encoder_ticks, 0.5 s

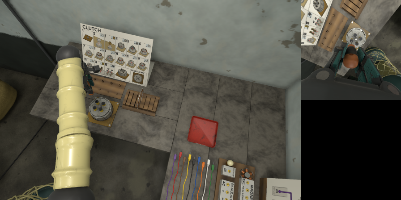R joints 136 27 49 85 -47 -80 -74, 804 -137 271, 0 3 -100, -91 -40 -1, 31. Torso joints 480. Base. Camera 543 -581 1071, 37 17 -91, 41 -91 0
3595,2350,2604,3014,1517,1141,1202,31,480,0,0,2048

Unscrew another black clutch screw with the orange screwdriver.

3518,2382,2725,2996,1433,1055,520,0,479,0,0,2048
